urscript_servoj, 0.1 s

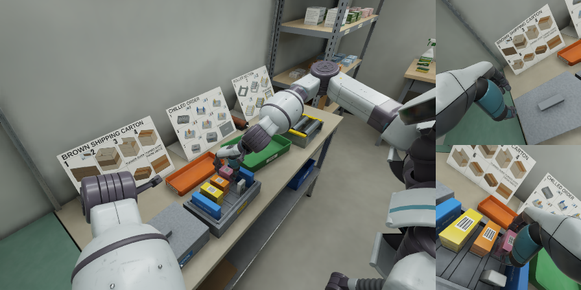R joints 127 30 -109 116 54 -75 96, 686 8 967, -2 -1 -100, 100 -3 -2, 52, tips 21 21 153, 30 94 154, 6 94 154. L joints 108 79 -69 105 78 -69 23, 708 499 1125, 0 0 -100, -100 5 0, 48, tips 21 -24 153, 30 -92 155, 6 -92 155. Torso joints 446. Base. Camera 271 635 1671, 48 -65 -59, -80 -60 1
servoj([2.2143, 0.5320, -1.9059, 2.0328, 0.9504, -1.3119, 1.6797]) # right
rq_move(143) # right
set_thumb([0.021, 0.021, 0.153]) # right
set_index([0.030, 0.094, 0.154]) # right
set_middle([0.006, 0.094, 0.154]) # right
servoj([1.8913, 1.3868, -1.1965, 1.8273, 1.3603, -1.2091, 0.4023]) # left
rq_move(153) # left
set_thumb([0.021, -0.024, 0.153]) # left
set_index([0.030, -0.092, 0.155]) # left
set_middle([0.006, -0.092, 0.155]) # left
set_torso([0.446])
set_base([0.000, 0.000, 0.0000])

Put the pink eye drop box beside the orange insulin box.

servoj([2.1966, 0.5275, -1.9198, 2.0285, 0.9289, -1.3025, 1.6925]) # right
rq_move(175) # right
set_thumb([0.024, 0.050, 0.147]) # right
set_index([0.029, 0.075, 0.151]) # right
set_middle([0.007, 0.083, 0.152]) # right
servoj([1.8851, 1.3876, -1.2006, 1.8277, 1.3585, -1.2032, 0.4033]) # left
rq_move(152) # left
set_index([0.029, -0.092, 0.155]) # left
set_middle([0.006, -0.092, 0.154]) # left
set_torso([0.449])
set_base([0.000, 0.000, 0.0002])
